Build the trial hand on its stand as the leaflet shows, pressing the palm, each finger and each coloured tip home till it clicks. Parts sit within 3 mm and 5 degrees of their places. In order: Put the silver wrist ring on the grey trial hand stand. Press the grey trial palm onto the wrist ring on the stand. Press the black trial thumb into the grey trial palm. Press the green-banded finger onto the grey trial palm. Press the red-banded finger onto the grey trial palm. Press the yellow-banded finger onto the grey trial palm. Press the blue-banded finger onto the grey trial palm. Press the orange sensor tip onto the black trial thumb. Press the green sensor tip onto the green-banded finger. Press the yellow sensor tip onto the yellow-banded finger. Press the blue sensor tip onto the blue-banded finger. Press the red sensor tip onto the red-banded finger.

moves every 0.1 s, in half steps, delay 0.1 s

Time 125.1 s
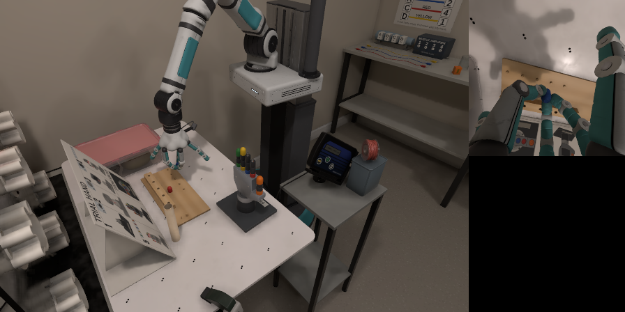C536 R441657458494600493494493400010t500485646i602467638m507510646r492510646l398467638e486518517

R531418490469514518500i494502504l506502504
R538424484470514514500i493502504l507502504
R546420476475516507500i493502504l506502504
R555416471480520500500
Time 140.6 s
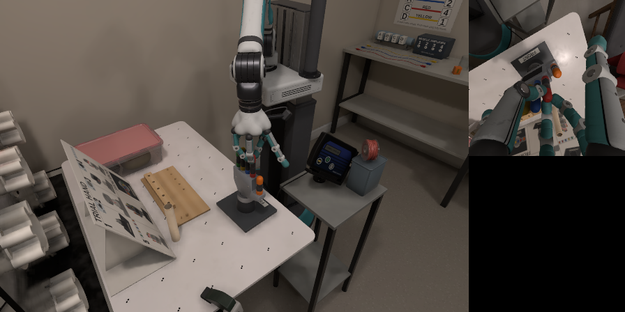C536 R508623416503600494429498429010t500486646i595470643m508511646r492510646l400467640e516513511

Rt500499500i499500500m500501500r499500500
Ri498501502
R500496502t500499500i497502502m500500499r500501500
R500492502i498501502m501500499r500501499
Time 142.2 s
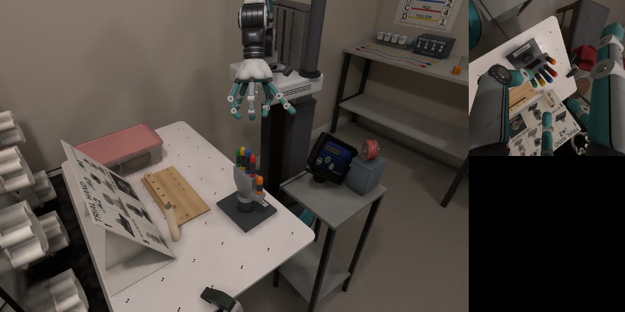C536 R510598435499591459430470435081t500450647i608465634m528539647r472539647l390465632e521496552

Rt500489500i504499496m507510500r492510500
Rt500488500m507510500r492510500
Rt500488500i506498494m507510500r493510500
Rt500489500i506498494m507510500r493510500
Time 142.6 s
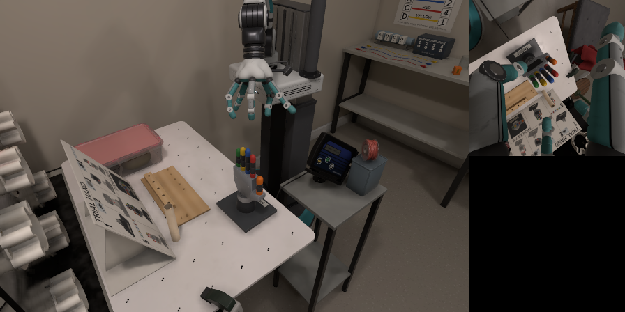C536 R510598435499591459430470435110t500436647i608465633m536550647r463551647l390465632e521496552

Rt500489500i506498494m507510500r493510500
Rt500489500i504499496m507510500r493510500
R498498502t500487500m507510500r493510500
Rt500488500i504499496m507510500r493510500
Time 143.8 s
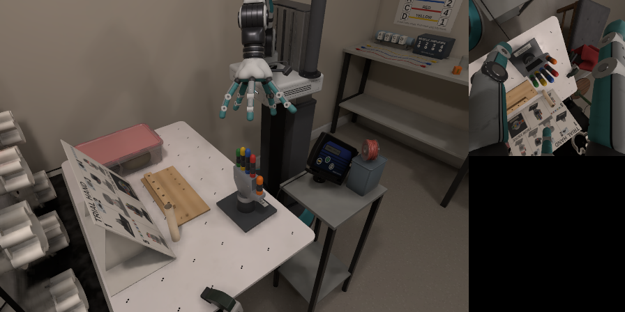C536 R510598435499591459430470435158t500409647i610465632m553573647r447573647l390465632e521496552

hold
hold
hold
hold
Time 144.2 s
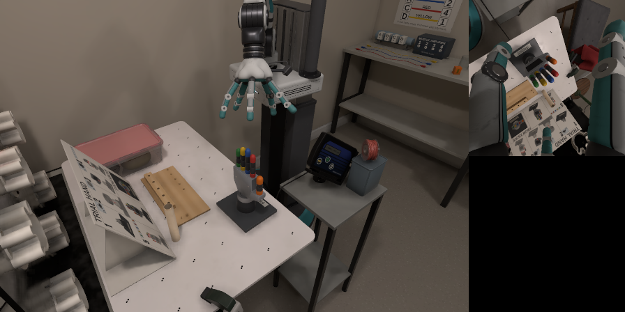C536 R510598435499591459430470435158t500409647i610465632m553573647r447573647l390465632e521496552

done
